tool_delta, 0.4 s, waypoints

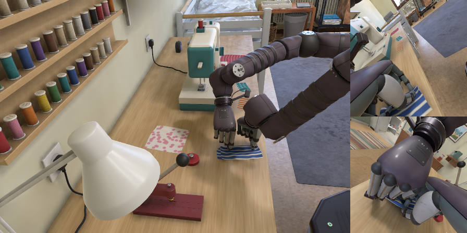R 141 658 787, 0 100 -8, -5 -8 -100, 0, tips 16 35 139, 16 49 139, 7 37 67, -9 36 59, -23 35 53. L 226 659 784, 0 100 0, -4 0 -100, 0, tips 15 -35 138, 15 -49 139, 7 -36 68, -9 -35 59, -22 -34 54. Camera 674, -5 55 84, 100 8 0

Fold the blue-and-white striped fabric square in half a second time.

R500500496502500500500t500506498i500492497m500500498r500500500l500500500 L500502498500500500500t500494499i501506498m500499498r499498498l499499499
